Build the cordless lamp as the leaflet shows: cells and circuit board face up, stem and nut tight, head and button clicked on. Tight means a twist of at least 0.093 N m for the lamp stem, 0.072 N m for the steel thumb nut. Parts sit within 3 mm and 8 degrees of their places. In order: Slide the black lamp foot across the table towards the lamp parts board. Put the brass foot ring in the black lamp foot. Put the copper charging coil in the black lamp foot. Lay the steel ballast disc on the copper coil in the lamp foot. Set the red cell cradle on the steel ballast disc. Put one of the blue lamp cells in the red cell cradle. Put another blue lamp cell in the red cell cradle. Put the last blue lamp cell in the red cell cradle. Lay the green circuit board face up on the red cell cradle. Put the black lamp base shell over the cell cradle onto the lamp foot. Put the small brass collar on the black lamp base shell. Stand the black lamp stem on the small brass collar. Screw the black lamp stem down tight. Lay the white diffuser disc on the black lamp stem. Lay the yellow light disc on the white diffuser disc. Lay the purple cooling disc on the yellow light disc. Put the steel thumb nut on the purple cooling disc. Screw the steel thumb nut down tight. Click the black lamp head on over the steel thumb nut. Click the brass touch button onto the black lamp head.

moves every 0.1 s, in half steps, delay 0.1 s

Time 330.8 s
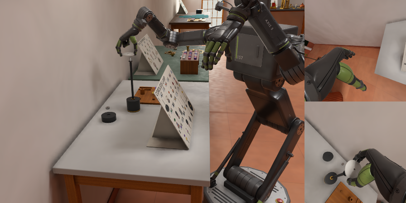C524 R462600632500600499400500491059t515510625i524584626m507584625r490542556l478542551e523594686 L551574486500600500582500558096t515512623i521394624m504394625r487393622l472396602e620583488

R516508492
R507512496
R503512500
R503510500
R504506499
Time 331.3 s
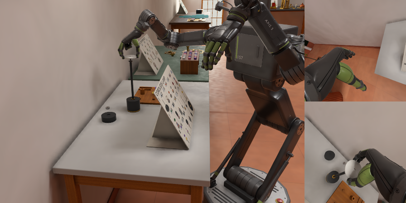C524 R464604630500600500400500491059t515510625i524584626m507584625r490542556l478542551e524596687 L551574486500600500582500558096t515512623i521394624m504394625r487393622l472396602e620583488

hold
hold
R503502500
hold
R503496500
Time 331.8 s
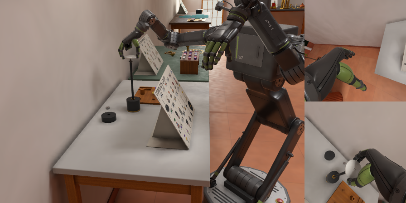C524 R465604630499600500400499491059t515510625i524584626m507584625r490542556l478542551e525596688 L551574486500600500582500558096t515512623i521394624m504394625r487393622l472396602e620583488

R502490499
R503492497
R505494496
hold
hold
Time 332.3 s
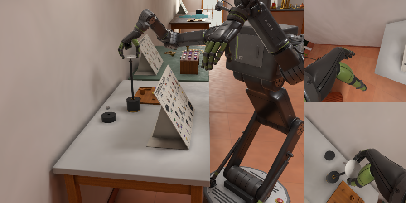C524 R465603630500600500400500491059t515510625i524584626m507584625r490542556l478542551e524596687 L551574486500600500582500558096t515512623i521394624m504394625r487393622l472396602e620583488

hold
R503500500t502518498r500501500
R503504500
R504506499
R504506499
hold
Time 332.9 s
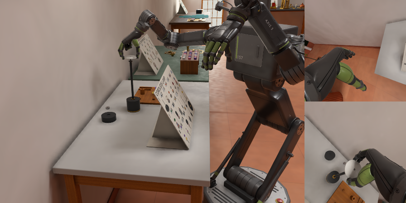C524 R465604630500600500400500491059t516510625i524584626m507584625r490543556l478542551e524596687 L551574486500600500582500558096t515512623i521394624m504394625r487393622l472396602e620583488

hold
R503496500
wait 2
Re497512490
Re495526481
R504498499501500502500e493534472
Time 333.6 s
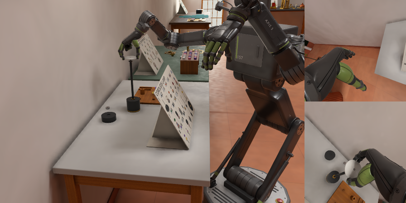C524 R465604630500600500400499491059t517510625i524584626m507584625r490543556l478542551e524597687 L551574486500600500582500558096t515512623i521394624m504394625r487393622l472396602e620583488

Re493536469
Rt500518498e493536467
Re494526471
hold
R503498500
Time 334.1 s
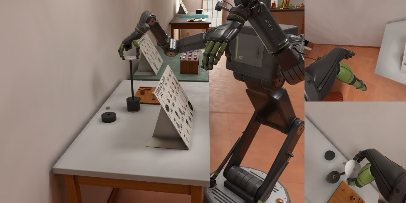C524 R465605630499600500400499491059t516510625i524584626m507584625r490543556l478542551e523606680 L551574486500600500582500558096t515512623i521394624m504394625r487393622l472396602e620583488

R503498500
hold
hold
R504502499
R504510499
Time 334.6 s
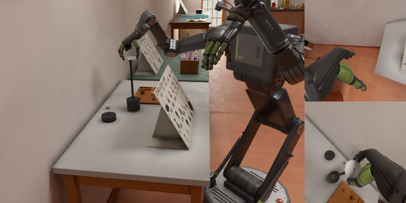C524 R465605630499600500400499491059t516510625i524584626m507584625r490543556l478542551e523606680 L551574486500600500582500558096t515512623i521394624m504394625r487393622l472396602e620583488

R503514500
R503514500t499516498i499493499m500492499
R504508499t500507500i500497500m500496500
R504502499t500499500i500501500m500501500
Rt501497500i500503500m500502500
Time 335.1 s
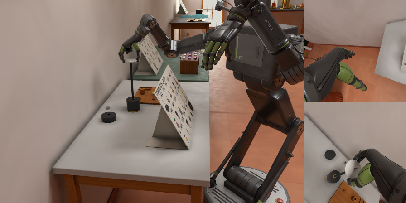C524 R465608630499600500400499491060t516509625i524584625m507584625r490543556l478542551e524608681 L551574486500600500582500558096t515512623i521394624m504394625r487393622l472396602e620583488

Rt501496500i500505500m500504500
Rt500489500i500511500m500511500r500499502l500499501
Rt499491500i500508500m500509500r500500504l501498505
Rt499494500r500499505l500499504
R503496500r500499503l500499503
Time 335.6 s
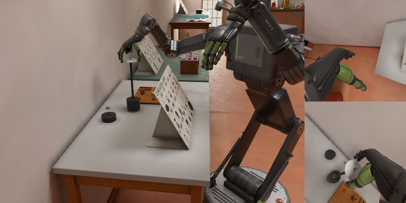C524 R465608630499600500400499491081t516499625i524595626m507595625r490542559l478540554e524608681 L551574486500600500582500558096t515512623i521394624m504394625r487393622l472396602e620583488

R503480500r500497504l501498503
R506458501t499501500i500498500m500498500r500498505l501499505e489470499
R527450514500506500500t500504500i500495500m500495500l501500504e500448531
R559454537500512500500t500506500i500493500m500493500e519440564
R575482560500516500500t500510500i500488500m500488500e547440596
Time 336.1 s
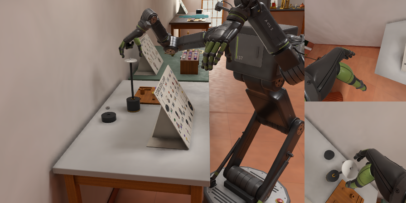C524 R468601632499600500400499494076t515501625i524592625m507592625r490540566l479539559e524602683 L551574486500600500582500558096t515512623i521394624m504394625r487393622l472396602e620583488

R574516571499518498500t500510500i500489500m500489500e576434619
R555548571499514498500t500510500i500495500m500495500
R535566565500508500500t500499500
R525574559500506500500t500505499i500496499m499496499r500500499l500500499e600374565
R525578562499508498500t500500499i500499500m500499500r500501500l500500499e586396538
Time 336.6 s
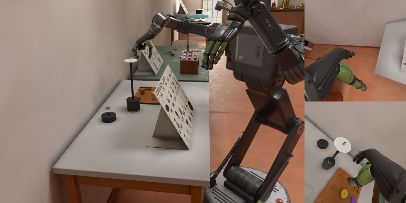C524 R482610650498600501400498506056t515511625i524581625m507582625r490540566l479539560e545579711 L551574486500600500582500558096t515512623i521394624m504394625r487393622l472396602e620583488

R527582568499508498500t500508499i499496500m500496499r500501499e571426524
R529580570500508500500t500501500i500501500m500501500r500500501l500500501
R530582568500508500500
R528586565500508500500
R527592558500508500500
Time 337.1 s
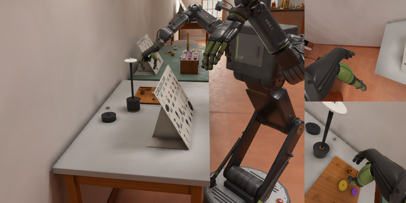C524 R489633668499600500401499513050t515515624i524579625m506580625r490540566l478539560e562560718 L551574486500600500582500558096t515512623i521394624m504394625r487393622l472396602e620583488

R528596550500510500500
R529600538500514500500t500492500i500508500m500507500
R529602526500516500500
R525592515501516502500m500506500
R519572508501514502500t500497500
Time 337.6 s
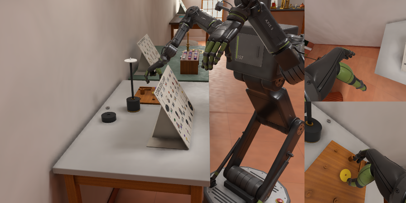C524 R496660678500600500403500525063t515508624i524587625m506586625r490540566l478539560e561563718 L551574486500600500582500558096t515512623i521394624m504394625r487393622l472396602e620583488

R514544504
R507516502500504500500
hold
hold
hold
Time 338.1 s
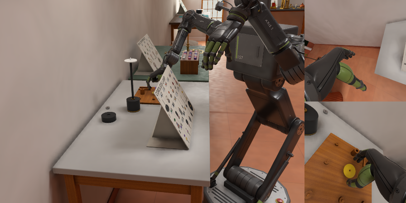C524 R498669679499600500405499530066t515506624i524588625m506587625r490540566l478539560e556569717 L551574486500600500582500558096t515512623i521394624m504394625r487393622l472396602e620583488

R503516500
R501534502
R500534500
R502522499
R503510500
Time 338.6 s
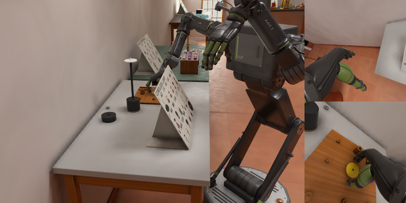C524 R497675679500600500405500530066t515506624i524588625m506587625r490540566l478539560e554573717 L551574486500600500582500558096t515512623i521394624m504394625r487393622l472396602e620583488

hold
hold
Rt500506500i500494500m500495500
hold
Rt500506500i500494500m500495500
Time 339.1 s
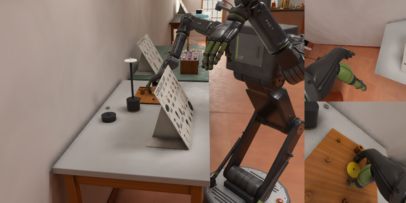C524 R497676680499600500405500530061t515509624i524585625m506585625r490540566l478539560e553573716 L551574486500600500582500558096t515512623i521394624m504394625r487393622l472396602e620583488

Rt500505500i500495500m500495500
Rt500504500m500495500
Rt500504500m500498500r500500499l501500499
Rt500502500m500499500r500500499l501500500
Rt500503500i500498500m500498500l500500499
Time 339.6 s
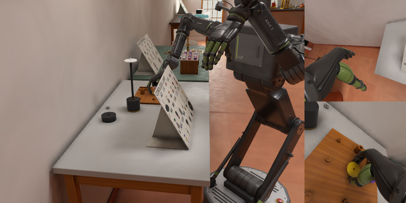C524 R497676680500600500405500530048t515516624i524578625m506579625r490540566l479539560e553573716 L551574486500600500582500558096t515512623i521394624m504394625r487393622l472396602e620583488

Rt500506499i500496500m500496499r500500497l500500497
Rt500506499
Rt500507500i499496500m500496500r500500497
R502492499t500506500r500500497l501501498
R502486499i499496500l501501498
R503482500t500507499r500500497l501501498
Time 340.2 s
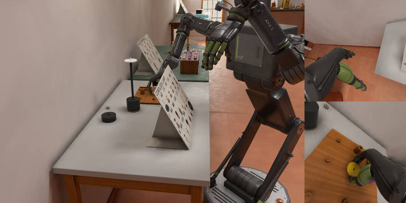C524 R497675679500600500405500530044t515517625i523576625m506576625r490540561l479540556e553573716 L551574486500600500582500558096t515512623i521394624m504394625r487393622l472396602e620583488

R503482500r500501497l500500498
R500486500
Rt501507499m500496499l500501498
hold
Rr500501499
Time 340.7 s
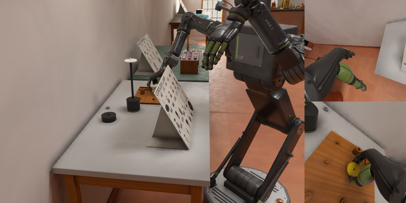C524 R497672680499600500405500530044t515517624i523576626m506576625r490541558l479541553e554572717 L551574486500600500582500558096t515512623i521394624m504394625r487393622l472396602e620583488

R503492500t500509499i500495499r500502499
R503464500t501515498i500493499m500493498
R502432499t501517497i499491499m500492498
R495406497t501518497i499491499m500490498r499501499l500500499
R485394491t501518496i499490498
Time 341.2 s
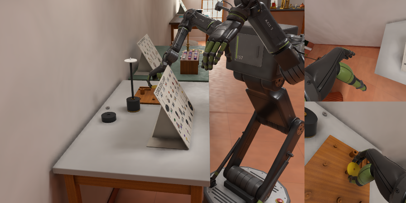C524 R497663680499600500405499530043t515518624i524575626m506576625r490543557l479541552e558567718 L551574486500600500582500558096t515512623i521394624m504394625r487393622l472396602e620583488

R469394487500498500500e527474504
R454400481500496500500r500500499
R440410474500494500500
R433420469500494500500
R430424465500494500500
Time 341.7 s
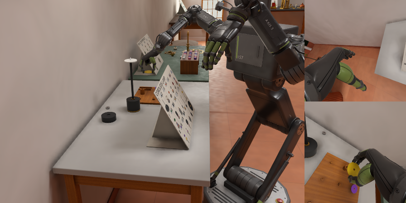C524 R485637675499600500404499527042t515518624i524574625m506575625r490543556l478541551e562562718 L551574486500600500582500558096t515512623i521394624m504394625r487393622l472396602e620583488

R430424462500494500500
R436422454501494502500
R444420445501494502500
R457422435501492502500
R470426426498492501500
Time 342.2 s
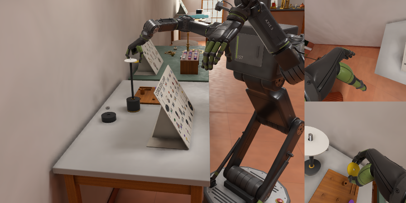C524 R467617662500600500402500521042t515518624i524574625m506575625r490543556l478541551e547576713 L551574486500600500582500558096t515512623i521394624m504394625r487393622l472396602e620583488

R481430420498490501500
R486436416501488502500
R491450422503480503500
R493464431501470502500
R495476440501468502500
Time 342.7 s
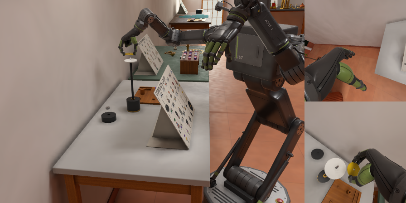C524 R462601642499600500400499507042t515518624i524574625m506575625r490543556l478541551e528593693 L551574486500600500582500558096t515512623i521394624m504394625r487393622l472396602e620583488

R497484448500474503500
R499492470500484503500
hold
hold
hold
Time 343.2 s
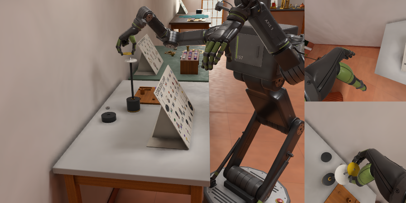C524 R461599633498600500400498491042t515518624i524574625m506575625r490543556l478541551e524594686 L551574486500600500582500558096t515512623i521394624m504394625r487393622l472396602e620583488

hold
R515504490
R524510483e505500509
R526512484501500502500e505500509
R520510489
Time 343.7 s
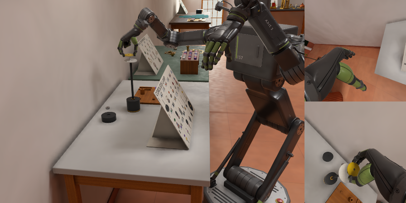C524 R463601631498600500400498491042t515518624i524574625m506575625r490543556l478541551e524594687 L551574486500600500582500558096t515512623i521394624m504394625r487393622l472396602e620583488

R512508493
R505502496
hold
hold
R503496500
R501498502t502518497i498492499m500490497l500501500
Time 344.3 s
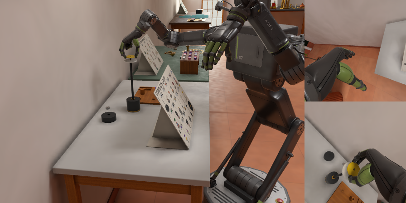C524 R465603630497600501400497491042t515518624i524574625m506575625r490543556l478541551e525595688 L551574486500600500582500558096t515512623i521394624m504394625r487393622l472396602e620583488

R501504502
R504508502
R504504502
hold
hold
